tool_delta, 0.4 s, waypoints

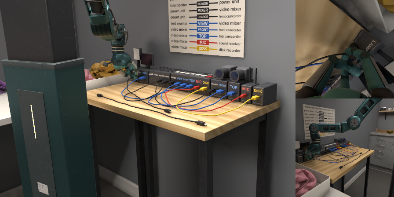R -89 318 1613, 42 83 38, 61 -56 56, 16, tips 0 29 103, 9 5 153, -9 5 153. Base. Camera 355, -1 26 97, 100 5 0

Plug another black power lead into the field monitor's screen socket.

R497490477499498503499t500500500i498499500m500500498 B500500499
